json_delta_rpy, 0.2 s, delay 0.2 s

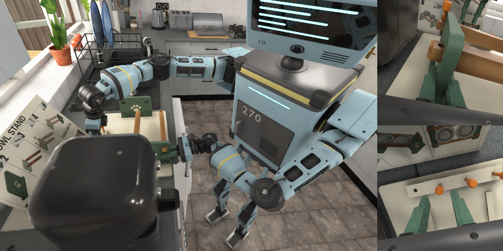R 632 -418 102, 13 -8 -99, -49 -87 0, 35. L 432 -210 54, 85 -48 -21, -49 -87 -1, 14. Base. Camera 724 281 708, -50 -57 -65, -78 62 5

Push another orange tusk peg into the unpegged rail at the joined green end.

{"right": {"position": {"x": 3.4, "y": -1.5, "z": -15.9}}, "left": {"grip": 0.00}}
